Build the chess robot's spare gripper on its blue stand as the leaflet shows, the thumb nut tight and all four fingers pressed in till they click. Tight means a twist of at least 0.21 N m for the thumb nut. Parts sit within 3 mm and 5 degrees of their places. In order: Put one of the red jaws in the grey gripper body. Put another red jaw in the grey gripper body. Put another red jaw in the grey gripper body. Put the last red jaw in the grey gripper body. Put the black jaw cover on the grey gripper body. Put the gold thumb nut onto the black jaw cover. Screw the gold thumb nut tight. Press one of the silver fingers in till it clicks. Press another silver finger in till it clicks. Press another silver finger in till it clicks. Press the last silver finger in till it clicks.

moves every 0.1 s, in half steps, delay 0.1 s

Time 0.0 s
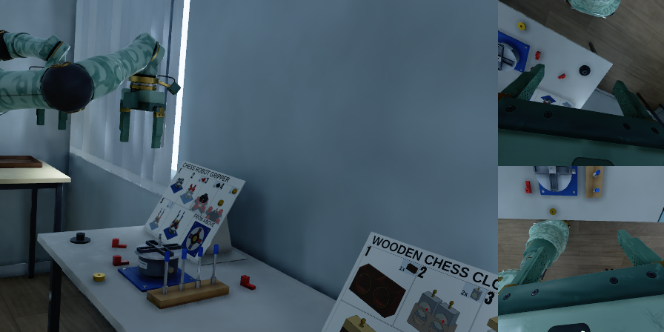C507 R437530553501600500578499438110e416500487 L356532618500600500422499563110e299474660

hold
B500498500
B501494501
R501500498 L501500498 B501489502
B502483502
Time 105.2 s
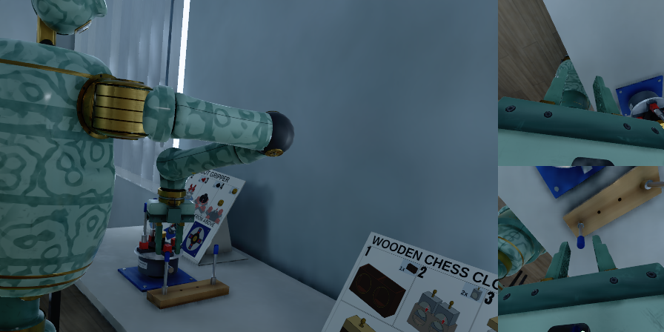C507 R459599552500600500593500537036e515517516 L375582624500600500600500502042e304516614

R499528497
R498516499
hold
hold
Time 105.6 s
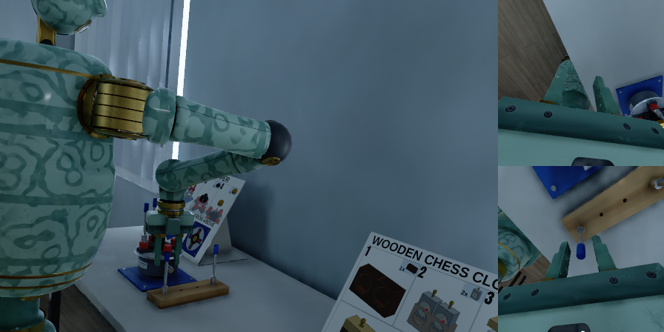C507 R458604552500600500593500537036e514519516 L375582624500600500600500502042e304516614

R501498498500500500464
hold
hold
hold
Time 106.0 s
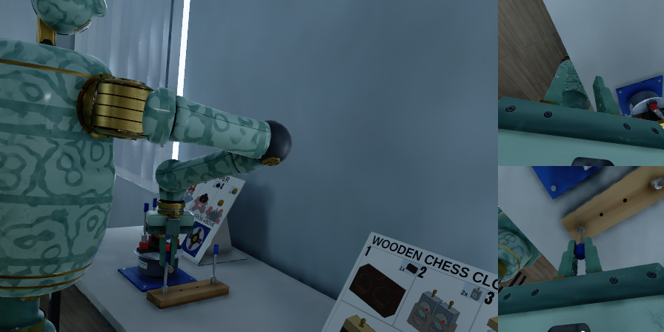C507 R459604552500600500593500537011e515519516 L375582624500600500600500503042e304516614

R500496500
R500480500
R499458502
R499436513
R497420525
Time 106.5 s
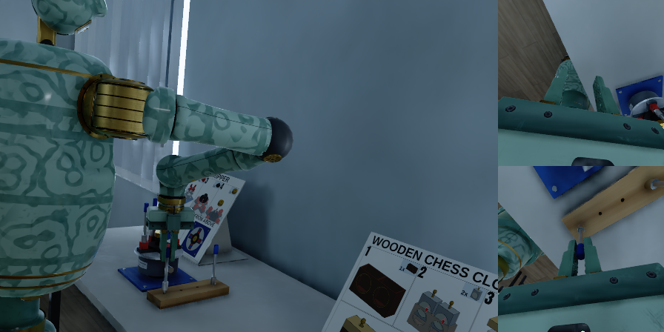C507 R459598552500600500593500537011e515514516 L375582624500600500600500502042e304516614

R496414547
R494420568
R495434586500498500500e473464543
R494448597
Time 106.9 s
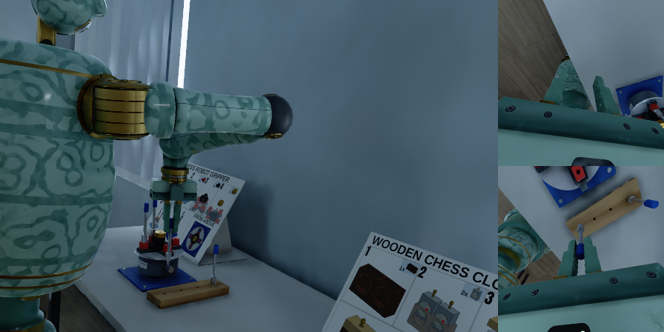C507 R458581564500600500593500537011e512503523 L375582624500600500600500503042e304516614

R494462603
R492472607
R492486607
R494498601
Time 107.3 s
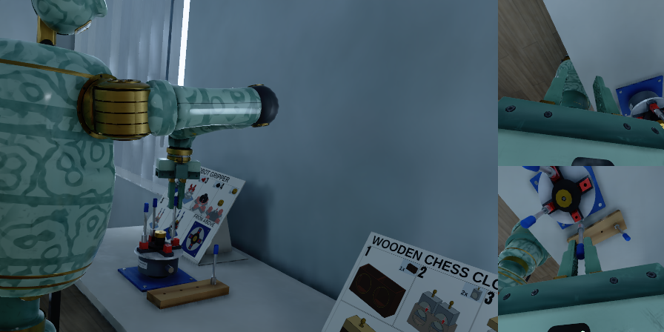C507 R456573586500600499593501538011e502501535 L375582624500600500600500502042e304516614

R496514573503498499500
R498524541
R501520516
hold
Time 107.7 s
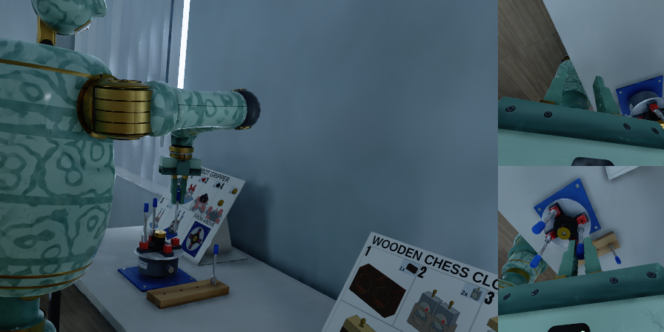C507 R455576600500600499592501539011e496505541 L375582624500600500600500502042e304516614

hold
hold
hold
R501504498
R501508498
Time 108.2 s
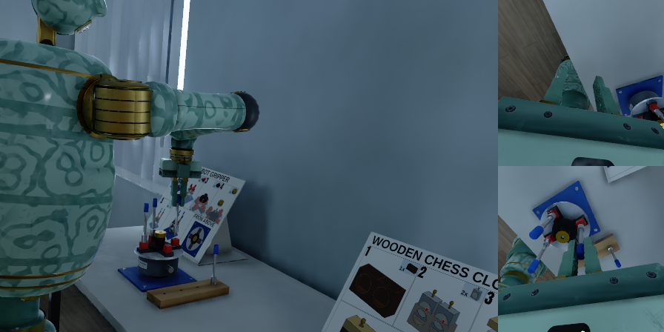C507 R456577600500600500592500539011e496505541 L375582624500600500600500503042e304516614

R501510498
R500510500
R500510500
R498510499
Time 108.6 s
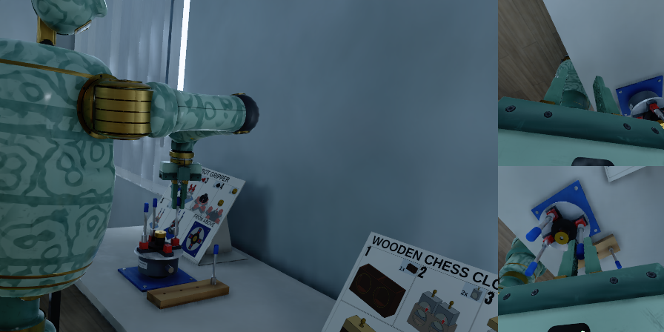C507 R456579600500600500592500539011e496507541 L375582624500600500600500503042e304516614

R498510499
R501510498
R501510498
R500510500
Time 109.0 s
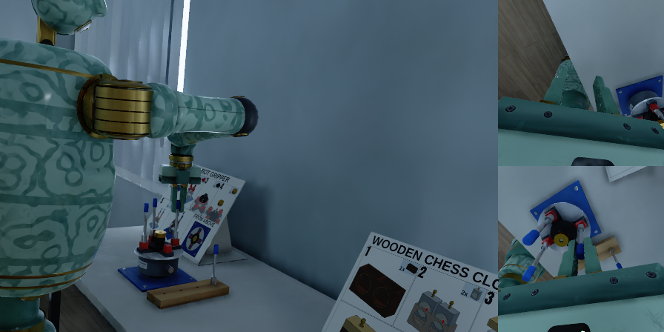C507 R456582600500600500592500539011e496508541 L375582624500600500600500503042e304516614

R498512499
R498516499
R501518498
hold
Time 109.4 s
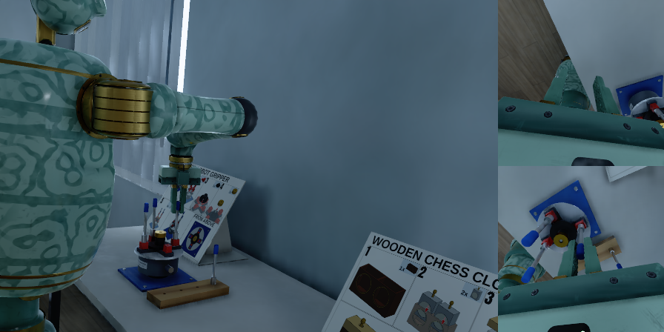C507 R456582600500600500592500539011e496509541 L375582624500600500600500502042e304516614

R501514498
R501510498
R501506498
R499502497
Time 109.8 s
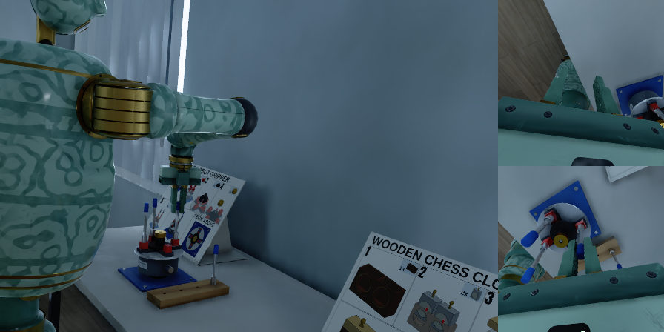C507 R456582600500600500592500539011e496509541 L375582624500600500600500502042e304516614

R499500497
R501496498
hold
R500496500
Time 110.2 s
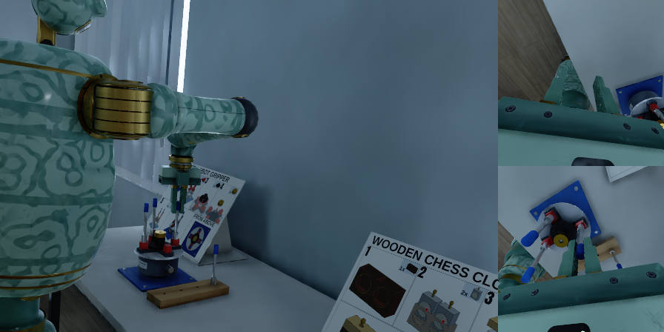C507 R456582600500600500592500539011e496509541 L375582624500600500600500502042e304516614

R498496499498500499500
hold
hold
R501496498500500500513
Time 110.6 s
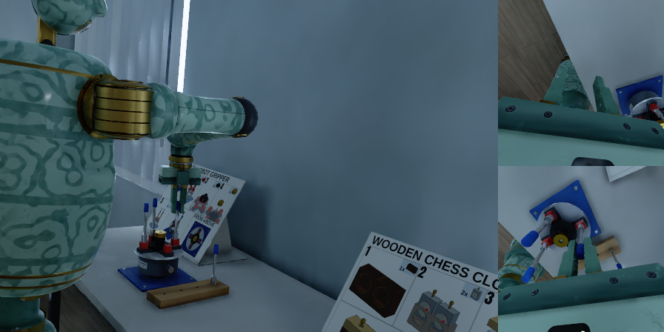C507 R456582600500600500592500539011e495508542 L375582624500600500600500503042e304516614

hold
hold
hold
hold
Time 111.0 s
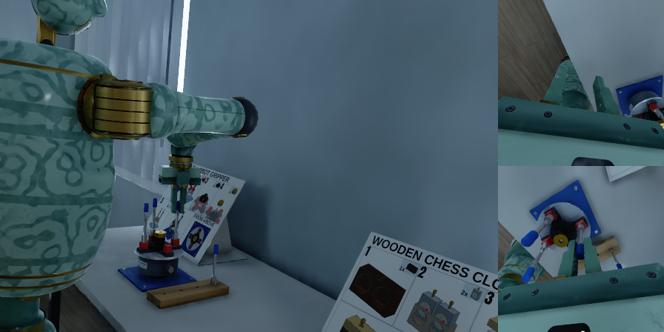C507 R456582600500600500592500539011e496508541 L375582624500600500600500503042e304516614

hold
R498498499
R498480499
R501456498
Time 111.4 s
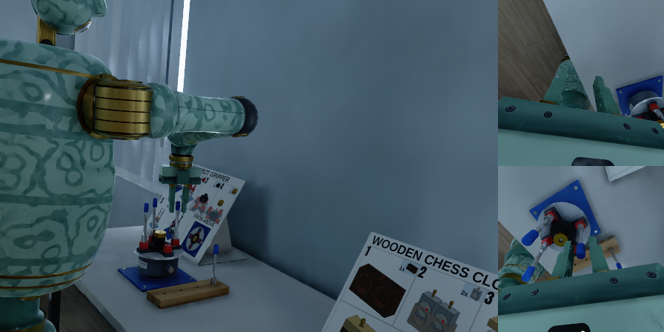C507 R456581600500600500592500539024e496507541 L375582624500600500600500503042e304516614

R511442492
R523442480500498500512
R546464464
R568492450499498502500
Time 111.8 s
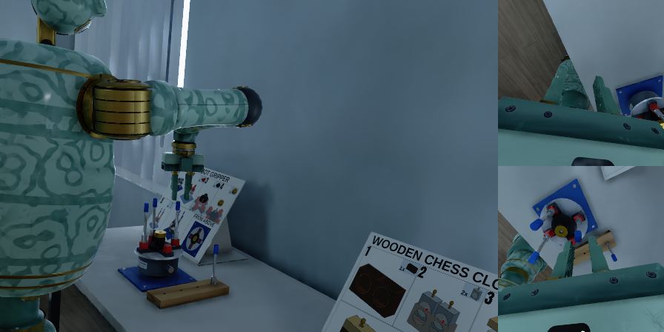C507 R459569597500600500592500539036e501500536 L375582624500600500600500502042e304516614

R576518443499498502500
R576534443
R569546446498498499500
R565554451498498499500
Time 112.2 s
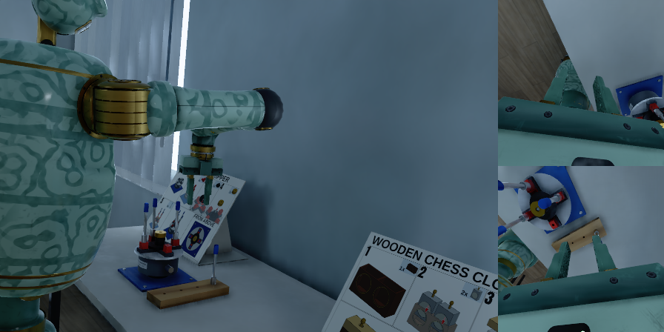C507 R475574585500600500591500540036e512505522 L375582624500600500600500502042e304516614

R556564456498498499500
R547570462500498500500
R529560476500498500500
R514546489
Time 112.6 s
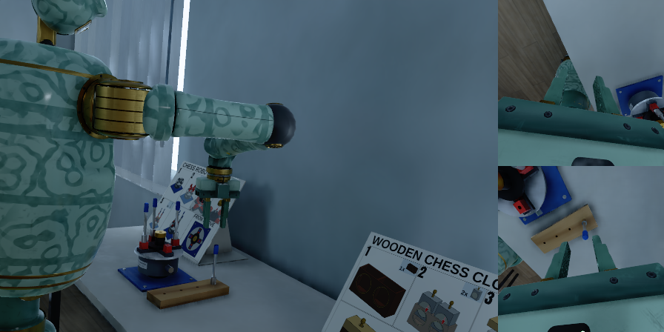C507 R486588577499600500591501542036e516513514 L375582624500600500600500503042e304516614

R504526497
hold
hold
hold
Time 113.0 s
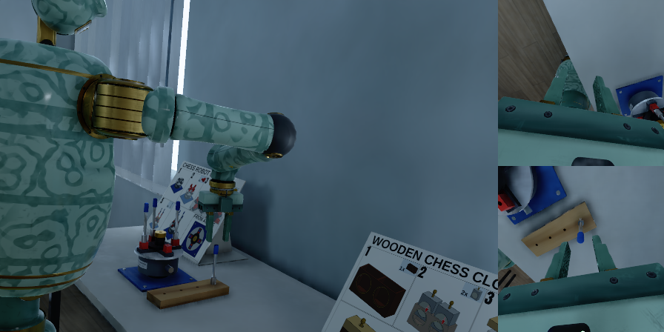C507 R487593576500600500591500542036e516515514 L375582624500600500600500502042e304516614

hold
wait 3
R498514499
R497530501
R497538501
